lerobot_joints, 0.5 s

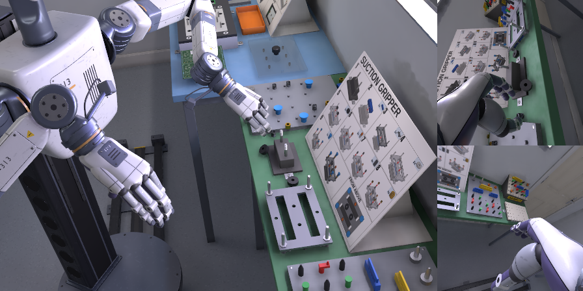R joints 89 63 -55 123 76 -99 54, 478 -262 1129, 0 0 -100, 100 0 0, 96, tips 15 -12 123, 21 106 124, 4 106 125, -13 107 122, -28 104 102. L joints 51 80 -77 139 15 -58 41, 454 295 877, 35 35 -87, -84 53 -13, 42, tips 15 -19 124, 24 -75 125, 6 -75 126, -10 -40 66, -21 -39 60. Torso joints 657. Base. Camera 934 -709 1754, -40 65 -64, 89 45 -10
{"right_j1.pos": 88.8, "right_j2.pos": 63.2, "right_j3.pos": -54.7, "right_j4.pos": 123.1, "right_j5.pos": 76.4, "right_j6.pos": -99.0, "right_j7.pos": 53.7, "right_grip.pos": 100, "right_thumb_x.pos": 15.0, "right_thumb_y.pos": -12.0, "right_thumb_z.pos": 123.1, "right_index_x.pos": 21.1, "right_index_y.pos": 105.7, "right_index_z.pos": 124.2, "right_middle_x.pos": 4.0, "right_middle_y.pos": 106.2, "right_middle_z.pos": 125.3, "right_ring_x.pos": -12.5, "right_ring_y.pos": 106.7, "right_ring_z.pos": 121.6, "right_little_x.pos": -28.1, "right_little_y.pos": 104.4, "right_little_z.pos": 102.2, "left_j1.pos": 51.0, "left_j2.pos": 79.8, "left_j3.pos": -76.7, "left_j4.pos": 138.7, "left_j5.pos": 14.8, "left_j6.pos": -57.7, "left_j7.pos": 41.0, "left_grip.pos": 43, "left_thumb_x.pos": 15.3, "left_thumb_y.pos": -18.6, "left_thumb_z.pos": 124.0, "left_index_x.pos": 24.2, "left_index_y.pos": -74.8, "left_index_z.pos": 125.4, "left_middle_x.pos": 6.2, "left_middle_y.pos": -75.5, "left_middle_z.pos": 125.5, "left_ring_x.pos": -9.6, "left_ring_y.pos": -40.4, "left_ring_z.pos": 65.8, "left_little_x.pos": -20.9, "left_little_y.pos": -38.8, "left_little_z.pos": 59.9, "t1.pos": 656.8, "forward.pos": 0.0, "left.pos": 0.0, "turn_left.pos": 0.0}

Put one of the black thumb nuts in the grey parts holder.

{"right_j1.pos": 89.0, "right_j2.pos": 63.1, "right_j3.pos": -54.6, "right_j4.pos": 123.0, "right_j5.pos": 76.6, "right_j6.pos": -99.2, "right_j7.pos": 53.7, "right_grip.pos": 100, "right_thumb_x.pos": 14.9, "right_thumb_y.pos": -11.9, "right_thumb_z.pos": 123.1, "right_index_x.pos": 21.1, "right_index_y.pos": 105.6, "right_index_z.pos": 124.3, "right_middle_x.pos": 3.9, "right_middle_y.pos": 106.2, "right_middle_z.pos": 125.3, "right_ring_x.pos": -12.6, "right_ring_y.pos": 106.7, "right_ring_z.pos": 121.6, "right_little_x.pos": -28.1, "right_little_y.pos": 104.3, "right_little_z.pos": 102.2, "left_j1.pos": 57.8, "left_j2.pos": 74.2, "left_j3.pos": -83.3, "left_j4.pos": 134.1, "left_j5.pos": 17.5, "left_j6.pos": -49.4, "left_j7.pos": 22.1, "left_grip.pos": 43, "left_thumb_x.pos": 15.5, "left_thumb_y.pos": -18.5, "left_thumb_z.pos": 124.0, "left_index_x.pos": 24.2, "left_index_y.pos": -74.9, "left_index_z.pos": 125.4, "left_middle_x.pos": 6.1, "left_middle_y.pos": -75.4, "left_middle_z.pos": 125.4, "left_ring_x.pos": -9.6, "left_ring_y.pos": -40.5, "left_ring_z.pos": 65.8, "left_little_x.pos": -20.7, "left_little_y.pos": -38.7, "left_little_z.pos": 59.9, "t1.pos": 655.5, "forward.pos": 0.1, "left.pos": -0.1, "turn_left.pos": 0.0}
